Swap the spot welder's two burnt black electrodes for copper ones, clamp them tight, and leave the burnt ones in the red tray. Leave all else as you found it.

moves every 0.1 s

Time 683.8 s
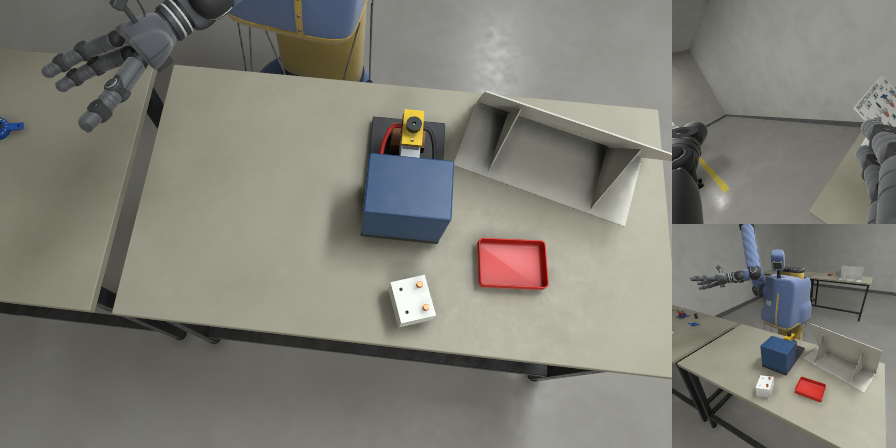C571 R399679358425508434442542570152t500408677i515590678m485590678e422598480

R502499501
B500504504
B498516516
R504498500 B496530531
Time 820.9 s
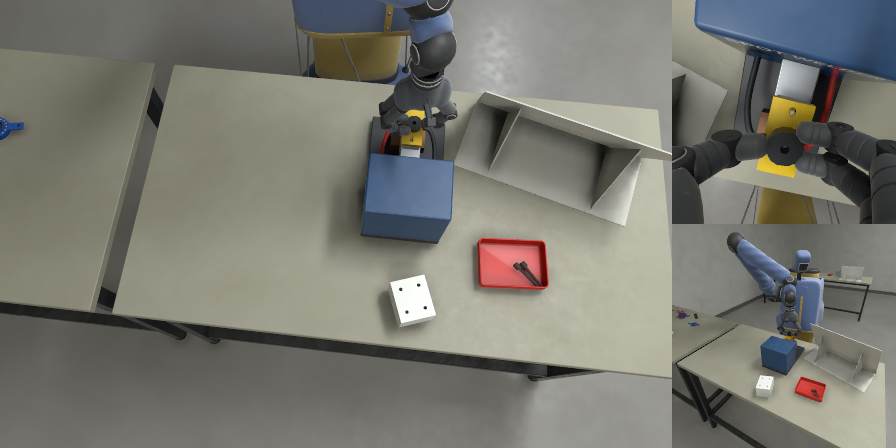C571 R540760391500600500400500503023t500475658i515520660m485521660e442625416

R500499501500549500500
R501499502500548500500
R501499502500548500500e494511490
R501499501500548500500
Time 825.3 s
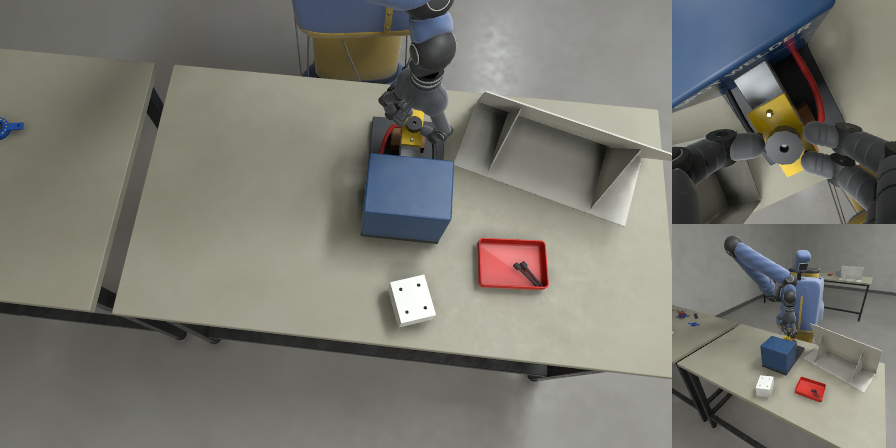C571 R540760391500600500417500557034t500471658i515527660m485527660e439630411

R501499501500452501500
R502498501500452501500e505490510
R501499501500452500500
R501499502500452500500e504490510
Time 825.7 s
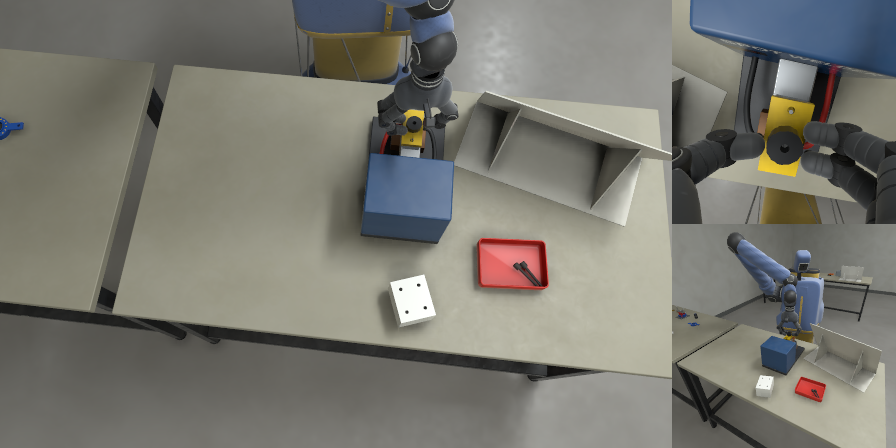C571 R540760391500600500401500488034t500471658i515527660m485527660e442626416

R501499501500451500500
R502498501500452501500
R501498501500452501500e506491510
R501499501500452500500
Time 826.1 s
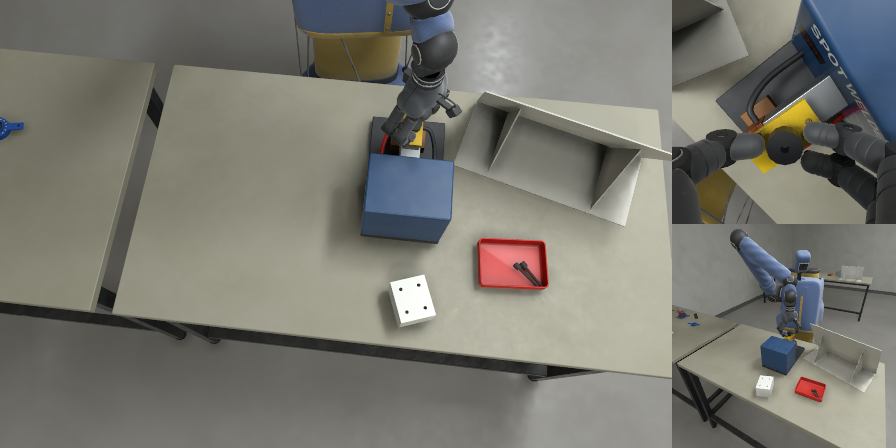C571 R540760391500600500434500425034t500471658i515527660m485527660e445621420

R501499502500452500500e506491510
R501499501500452500500t500505500i500495500m500495500
R501499501500452501500
R501499501500456501500i500495500m500495500e507492510
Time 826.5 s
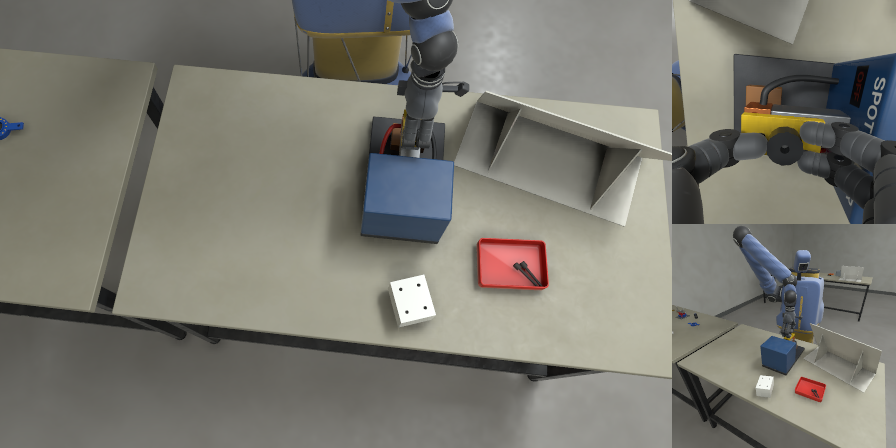C571 R540760391499600500500500400027t500474659i515523660m485524660e448617425

R501498501500474500500t500498500i500495500m500495500
Ri500495500m500500499
R500499501500499500500t500501499i500499499m500499499
Rt500505498i500498498m500497498
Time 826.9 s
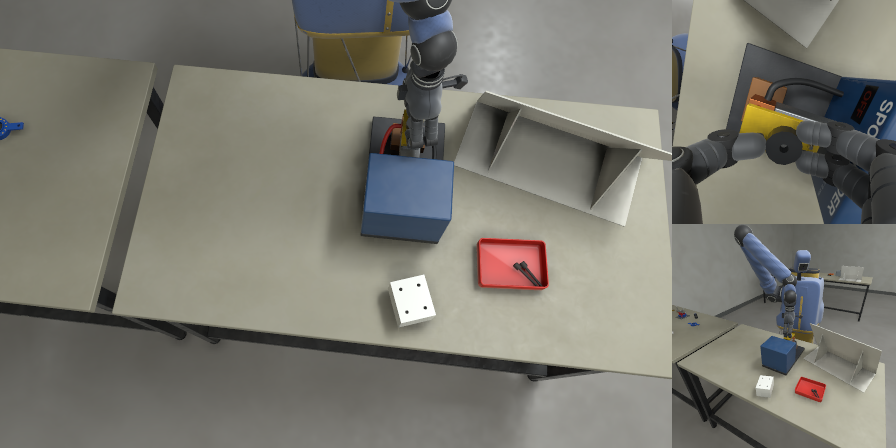C571 R540760391500600500515500401026t500473658i515521660m485522660e449616427

Rt500508497i500496497m500494498
R501499501499505500500t500505498i500496498m500495498
R501499501500522499500
R501498501500540499500e492509489
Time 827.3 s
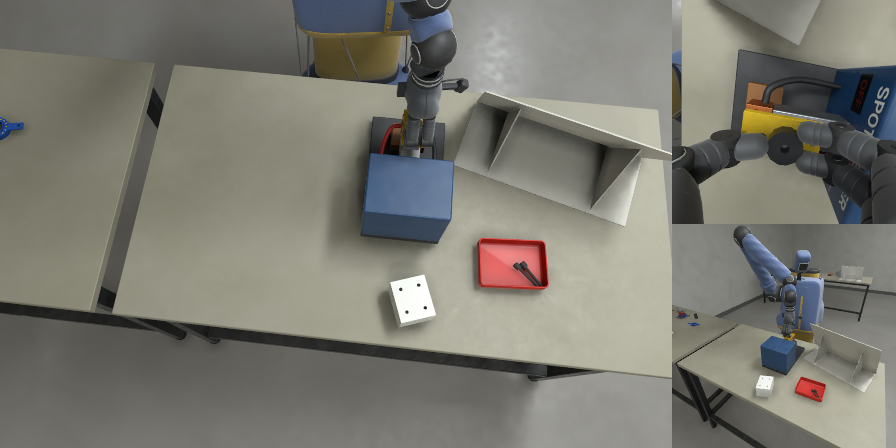C571 R540760391500600500493500400024t500474658i515521660m485522660e448617426

R501499501500548500500i500495498
R501499501500548500500t500506498m500495498
R501499501500548499500t500506497i500494497m500494497e492511488
R501499501500549499500
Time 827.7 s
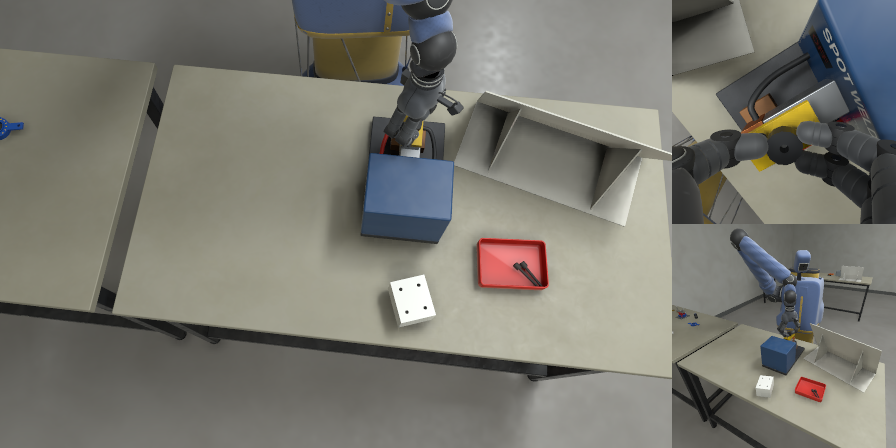C571 R540760391500600500428500430024t500475658i515521660m485521660e445621421

R501499501500549500500t500508497i500493497m500492497
R501499501500548500500e494511488
R501499501500548499500
R501499501500548499500e493510489
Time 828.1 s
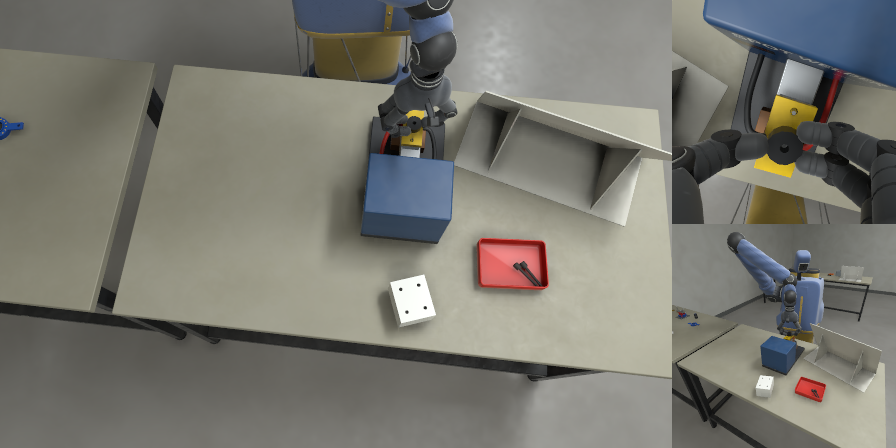C571 R540760391500600500400500495024t500475658i515521660m485521660e442625416

R501499501500548500500
R501499501500548500500
R501499501500549499500e492512489
R501499501500549499500
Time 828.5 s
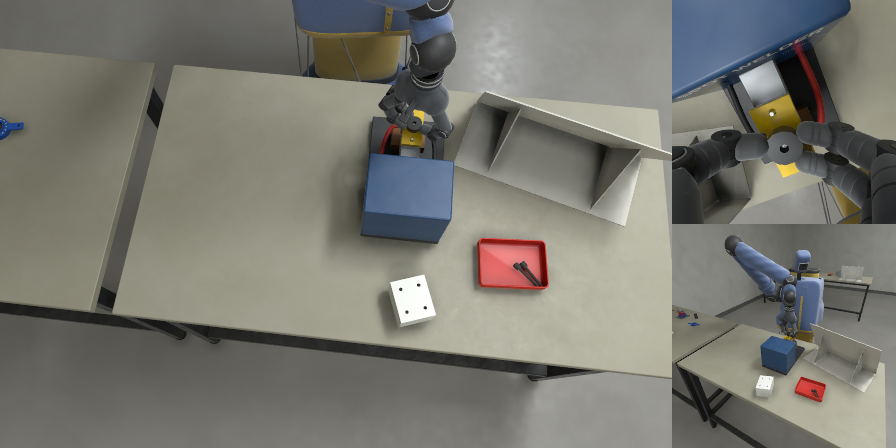C571 R540760391500600500422500563024t500475659i515521660m485521660e439629412

R501499502500548500500
R501499501500548500500e495511491
R501499501499548500500
R501499502499548500500e495510491
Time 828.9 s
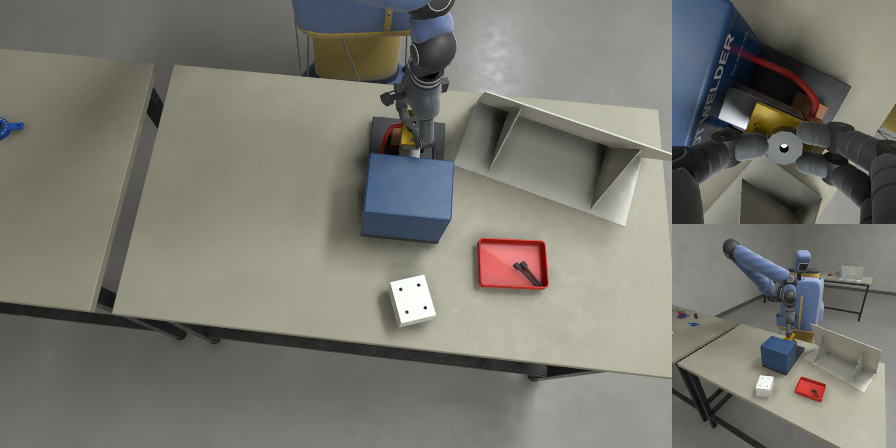C571 R540760391500600500483500599024t500475659i515521660m485521660e438634408

R501499501500548499500
R501499501500549499500e495510492
R501499502499549500500
R501499502499548500500
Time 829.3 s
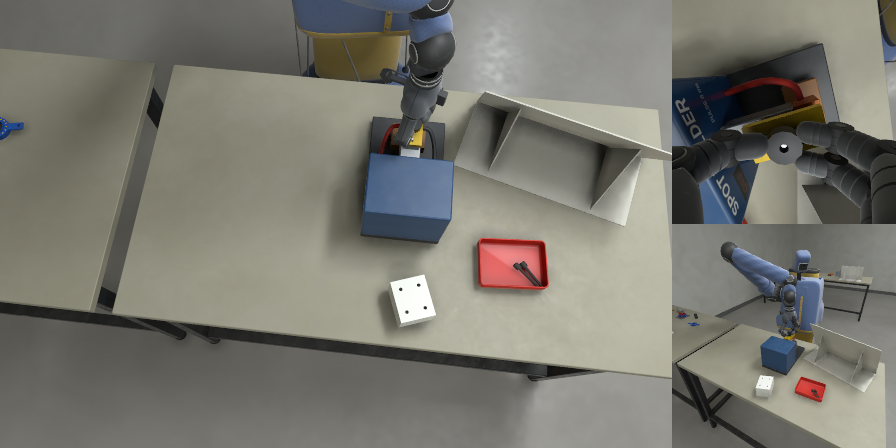C571 R540760391500600500554500584024t500474659i515520660m485521660e436638405

R501499501500548500500e497511491
R501499501500549500500
R501499501500549500500e498510492
R501499501500548500500
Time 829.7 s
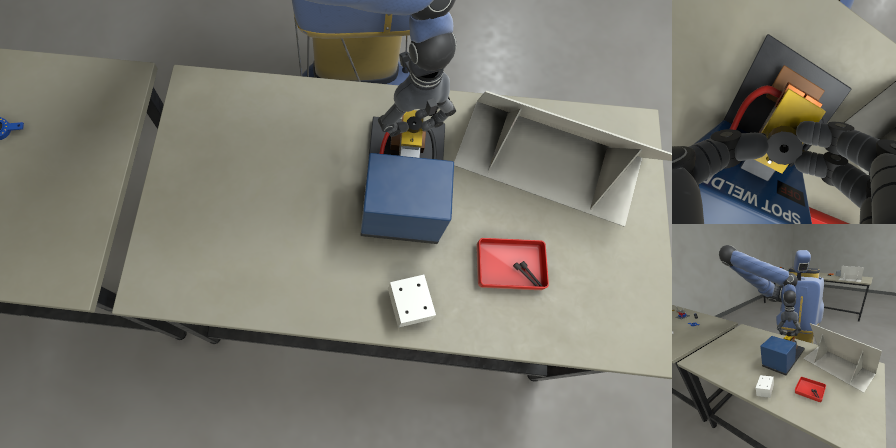C571 R540760391500600500596500527024t500475659i515521660m485521660e435642401

R501499501500548500500e498509493
R501499501500548500500
R501499501500548500500e498510493
R501499501500549500500
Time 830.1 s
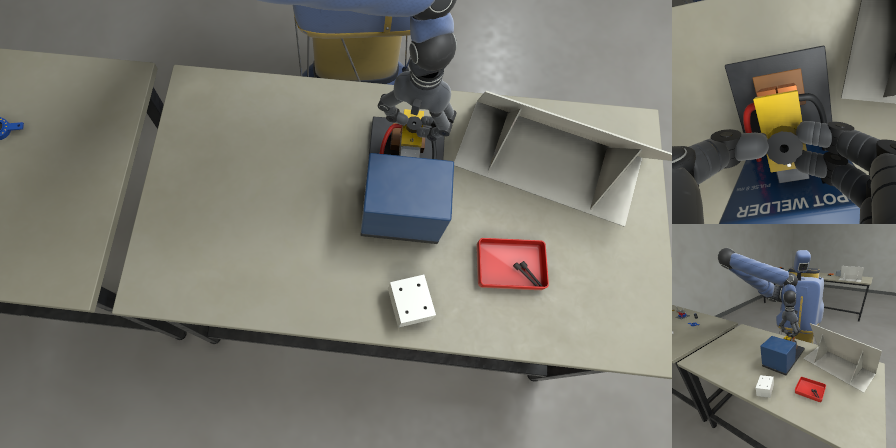C571 R540760391500600500590500457024t500475659i515521660m485521660e434646398

R501499501500549500500e498509494
R501499501500546500500t500506497i500495498m500494497
R501499501500530500500t500502499i500498499m500498499
R501499501500509500500t500499500i500501500m500501500
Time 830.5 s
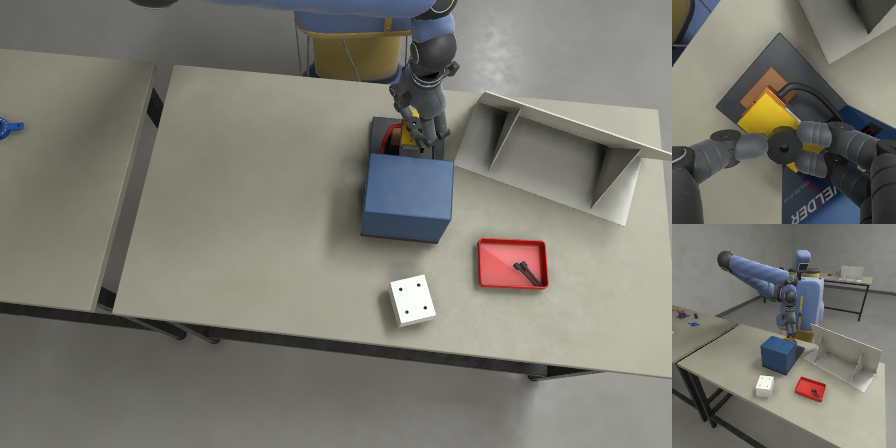C571 R540760391500600500555500417024t500474659i515521660m485521660e434649396

R501499502500483500500t500498500i500502500m500502500e499497502
R501499502500463501500t500497500i500504500m500504500
R501499501500453501500t500496500i500504500m500504500e500492505
R500499501500451500500m500503500
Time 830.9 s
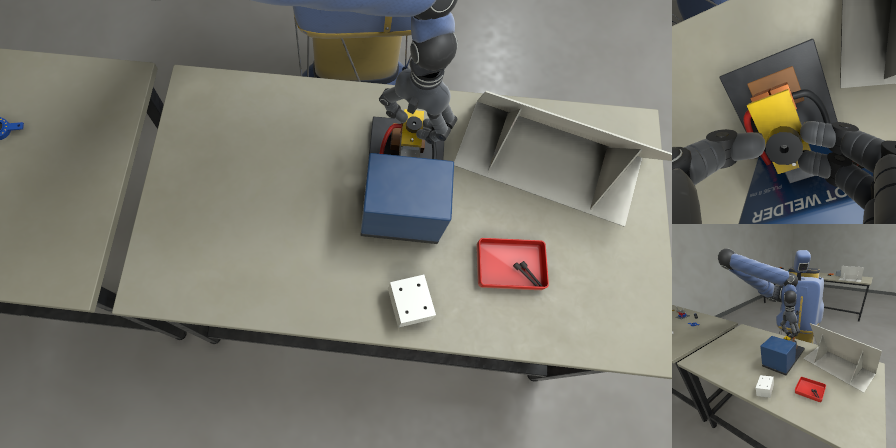C571 R540760391500600500590500457032t500470659i515525660m485525660e434647397

R500499501500452500500t500499500i500503500m500503500e499492506
R500499501500452501500t500501500
R501499501500452501500e502492507
R501499501500452500500
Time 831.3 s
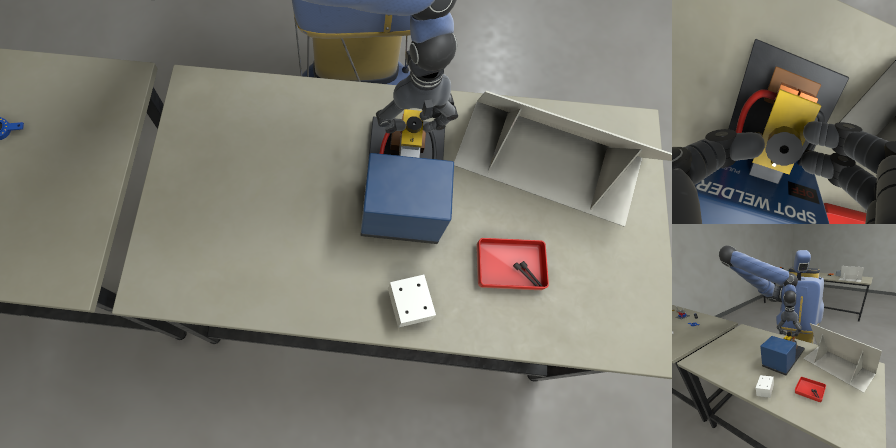C571 R540761392500600500596500528034t500471659i515527660m485528660e435643400

R501498500500451500500e500492507
R501498500500451501500
R501499501499452501500
R501500501500452500500e501492507
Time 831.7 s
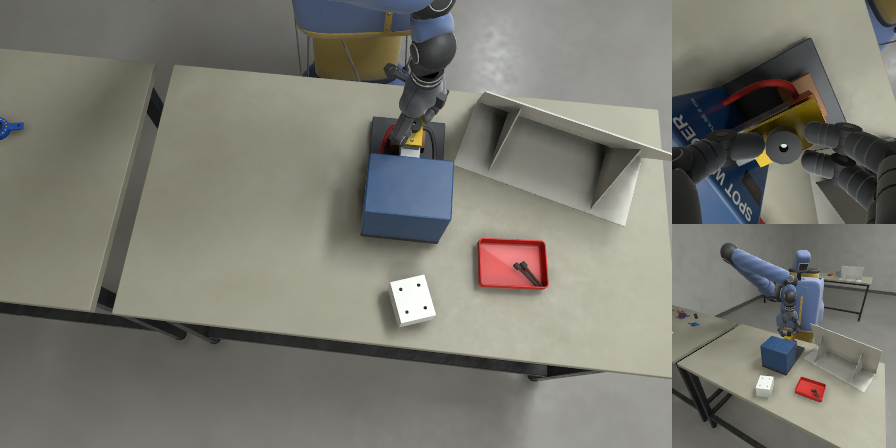C571 R540760391500600500553500585034t500471659i515527660m485528660e436639403

R500499501500452500500
R501498501500452500500
R501499501500452501500e504491507
R501499500499452501500
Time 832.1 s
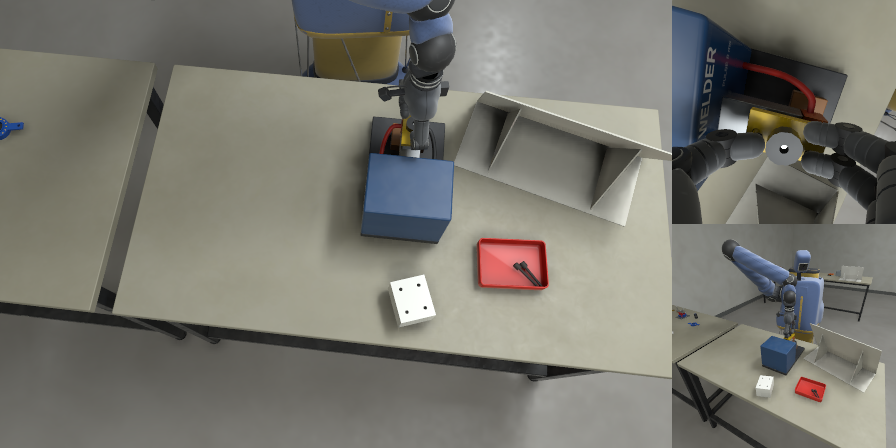C571 R540760391500600500483500599034t500471659i515527660m485528660e437635407

R502498501499452500500e504490509
R501499501500452500500
R501499501500452500500
R501499501500451501500e504491508
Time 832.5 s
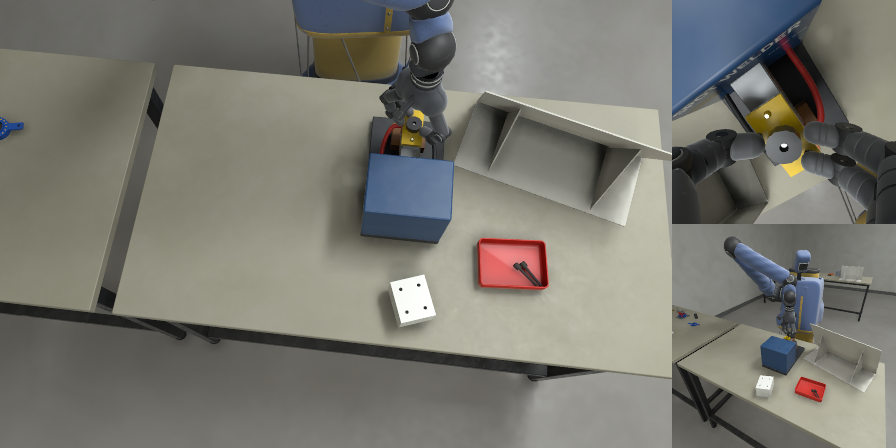C571 R540760391500600500422500563034t500471659i515527660m485528660e439631410

R501499501500451501500
R502498501500452500500e505490510
R501499501500452500500t500504500i500496500m500496500
R501499502500452500500t500506500i500495500m500494500
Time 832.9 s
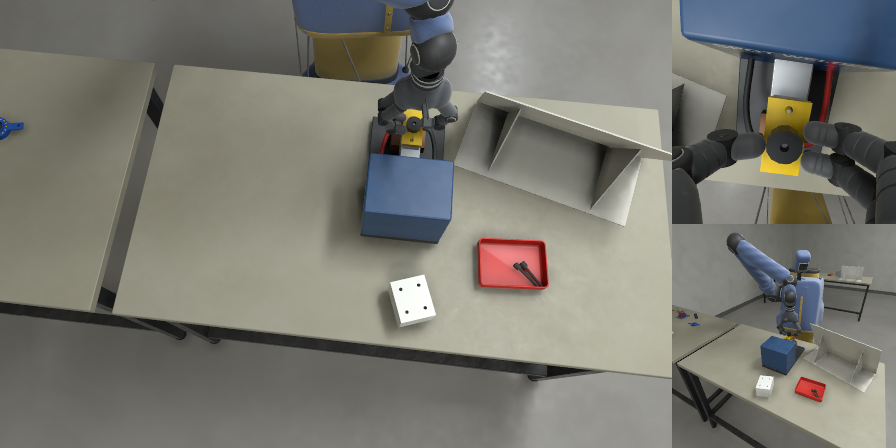C571 R540760391500600500400500494031t500473659i515525660m485526660e441626415

R501499501500452500500i500495500e505491509
R501499501499465500500t500499500i500495500m500494500
R501499501499484500500i500495500m500499500
Rt500500499i500499499m500498499
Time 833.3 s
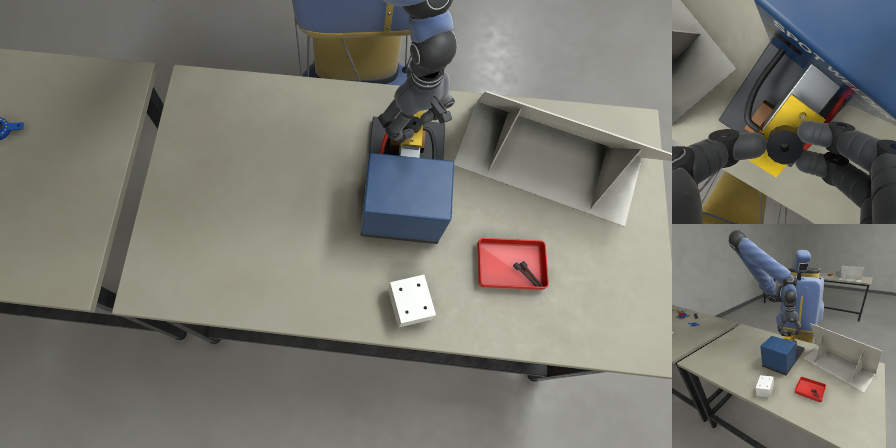C571 R540760391500600500411500455027t500472659i515521661m485522661e443623418

R501499501t500505497i500497498m500497498
Rt500508496i500496497m500495497
R501498501500513500500t500512495i500492496m500492496
R501498501500532500500t500513494i500491495m500490495
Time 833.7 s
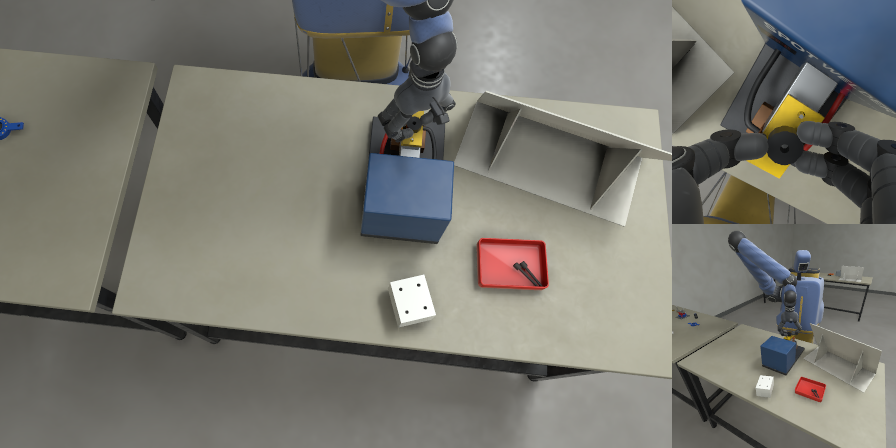C571 R540761391500600500405500468024t500475658i515521660m485521660e443623418

R501498501500545500500t500513494i500489495m500489495e494510490
R500498501500548500500t500513494i500488495m500488495
R500498501500548499500e493511489
R500498501500548499500m500489495
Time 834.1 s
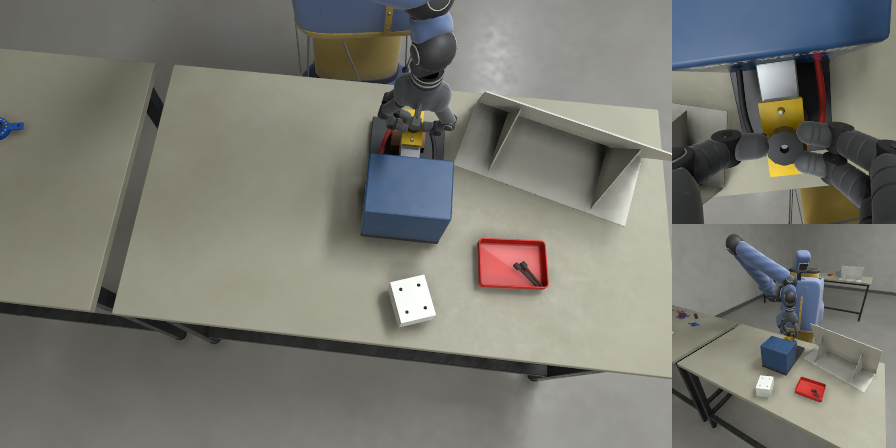C571 R540761391500600499407500538023t500475658i515521660m485521660e440628413

R501498502500548499500e494511490
R501498502500549500500
R501498502500549500500e494511490
R501499502500548499500
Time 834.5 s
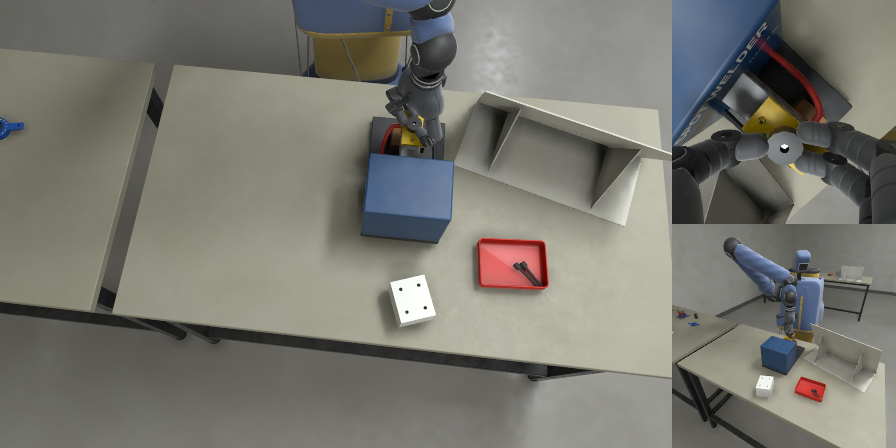C571 R540761391499600500456500590023t500475659i515521660m485521660e439632409

R501498502500548499500e493511490
R501498502500548499500
R501499502500548499500e495511492
R501499502500548500500
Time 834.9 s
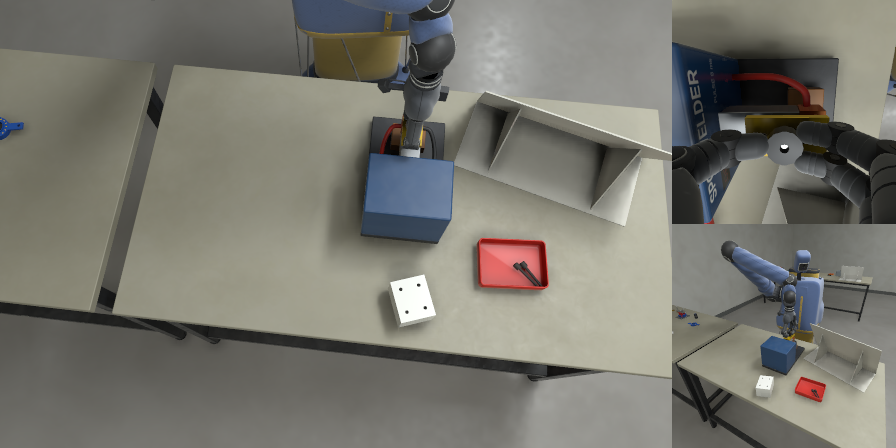C571 R540761391500600500527500596023t500475659i515521660m485521661e436636406

R501498502499541500500
R501498501499532500500
R501499501499528499500e497505496
R501499501500527499500t500512494i500489495
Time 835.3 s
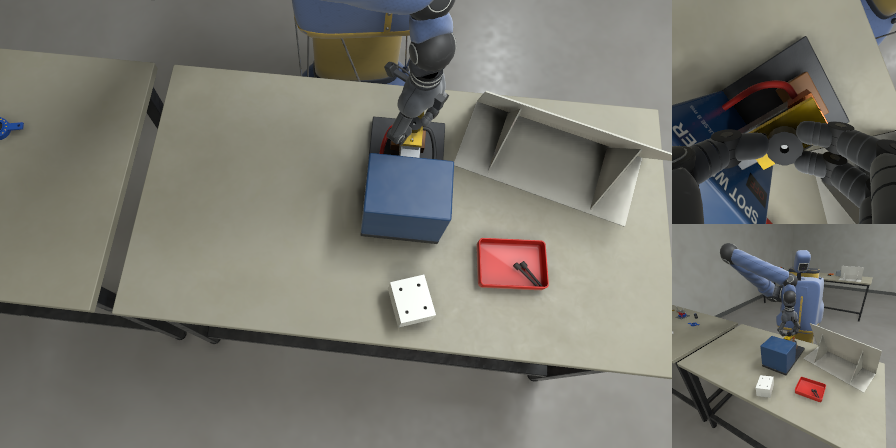C571 R539761391500600500569500572023t500475658i515520660m485521661e435639403

R501498501500526500500t500511495i500491496m500491495
R502498501500526500500t500510496i500492496m500491496
R502498501499527500500t500511495i500491496m500490495e498505496
R501498501499527500500t500512494i500490495m500489494
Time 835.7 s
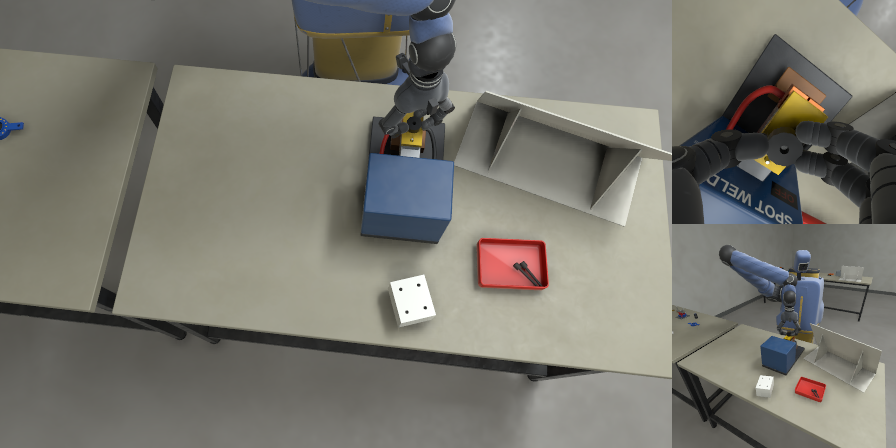C571 R539761392500600500592500540023t500475658i515520660m485521661e435642401

R502498500499527500500t500513494
R502498500500527500500m500488494e498505497
R501498500500521500500
R501498499499514500500
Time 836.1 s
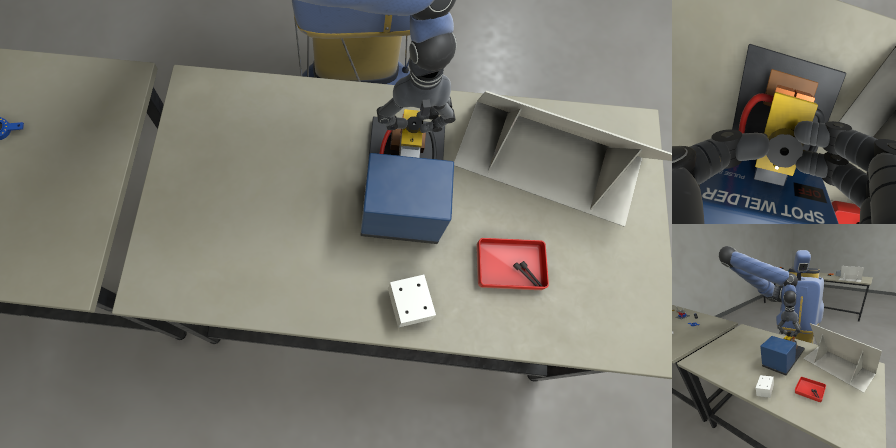C571 R540761392500600500600500508022t500475658i515519660m485522660e435644400

R501499501500499500500
hold
hold
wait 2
Rt500511495i500492496m500489495
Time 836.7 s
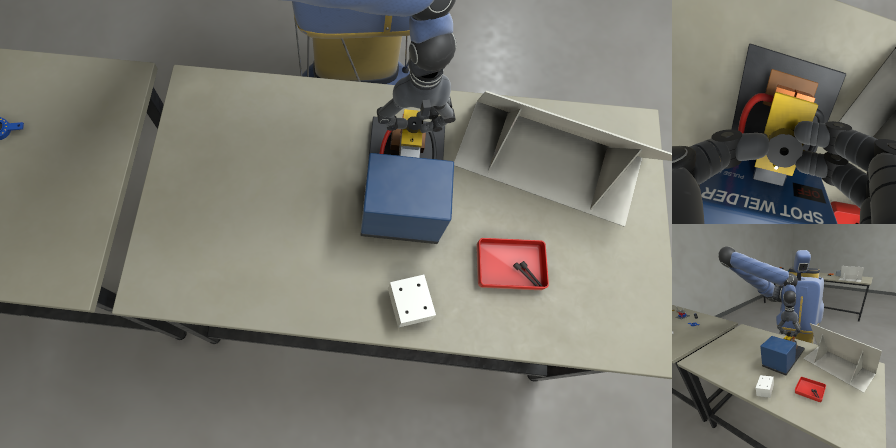C571 R540761392500600501599500511022t500475658i515519660m485521660e434644400

R501498501499501500500t500505498i500496498m500495498
R501496501t500499500i500501500m500500501
R501493501t500498500i500502500m500501500
R501487502499500500500t500497500i500503500m500502500
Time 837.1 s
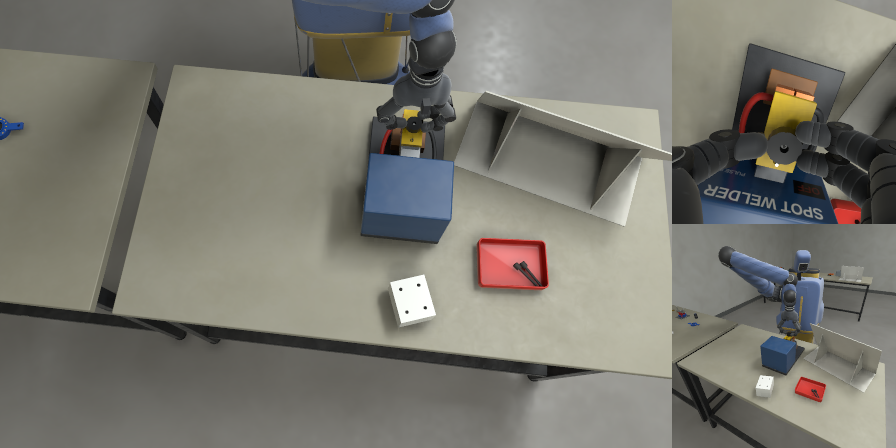C571 R540759392500600500599500510026t500473659i515520660m485523662e434643400

R501481503498500499500t500501500i500500499m500499499
R501478506495500497500t500498500i500504500m500502499e488488513
R501476508492500495500t500491500i500512500m500510499
R501476511488500492500t500487507i500521512m500519511
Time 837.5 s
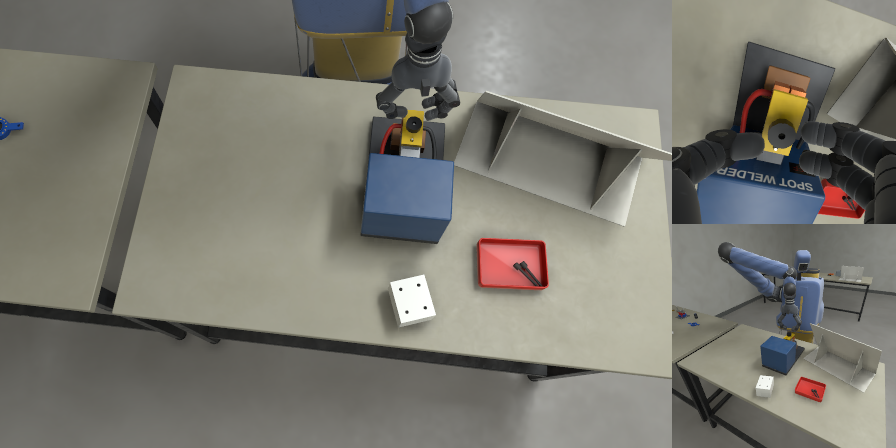C571 R540750394506599490599495511038t500468659i515528660m485529661e430638406

R501477512486500490500t500479517i500526518m500525518
R501478514485499490500
R502478514485500490500
R502478514485500489500e478490520
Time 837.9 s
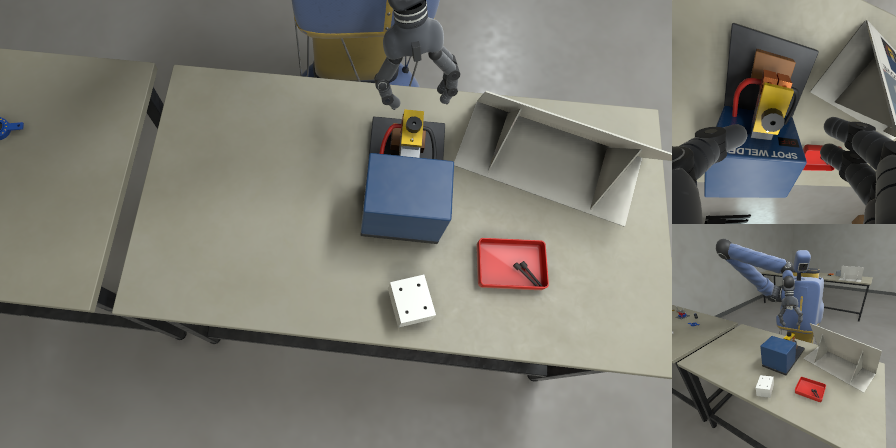C571 R540740399521593469598483513079t500450677i515551678m485551678e420634413

R502478513485500489500e479489521
R501479513486499490500t500499500
R501482512487499491500
R501486509489500493500
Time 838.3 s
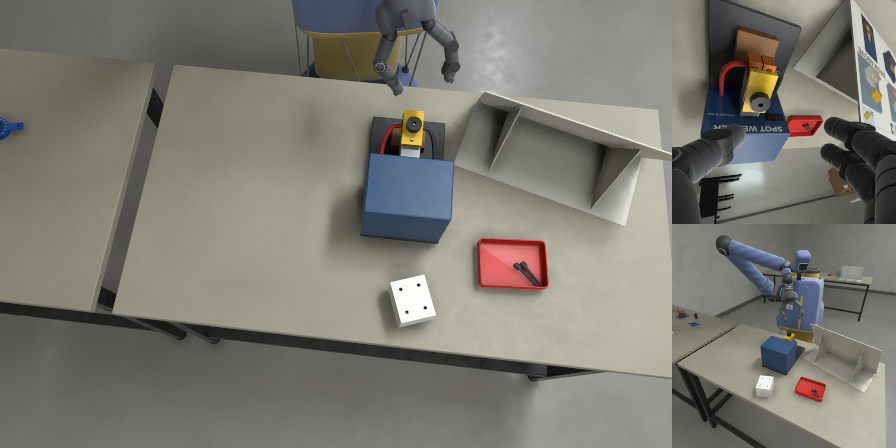C571 R541732403534580451594472518080t500448677i515551678m485551678e413629422

R502489507492500495500
R502494504496500497500
hold
R501499501
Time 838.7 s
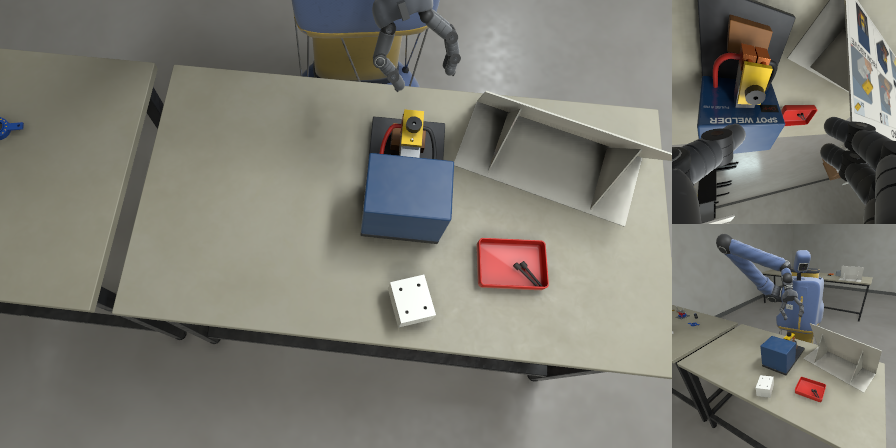C571 R541730404536576447593469520080t500448677i515551678m485551678e413627424

hold
hold
hold
hold
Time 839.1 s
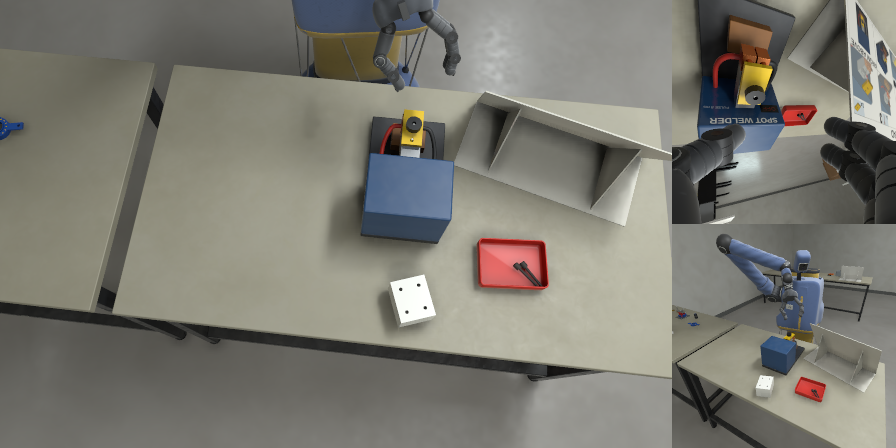C571 R541730404536576447593469520080t500448677i515551678m485551678e413627424

hold
hold
hold
hold
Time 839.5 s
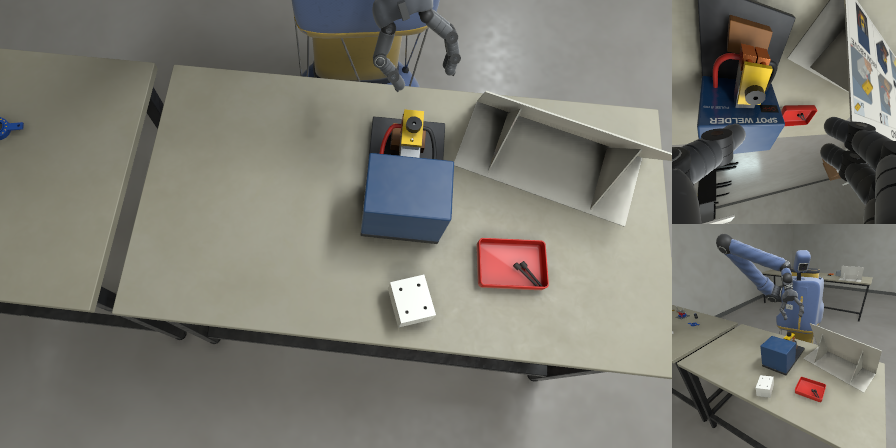C571 R541730404536577447593469520080t500448677i515551678m485551678e413627424

done
